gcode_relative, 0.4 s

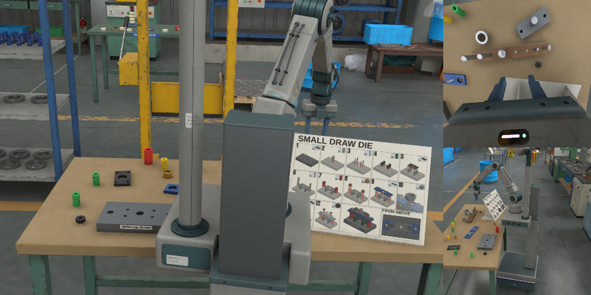R 582 -152 229, 12 2 -99, 13 -99 0, 48. Base. Camera -1068 -55 809, 92 13 -37, 15 -99 3

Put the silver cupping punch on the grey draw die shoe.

G91 G1 X41.8 Y42.1 Z-69.8 A-0.5 B4.9 C-17.1 S47.9
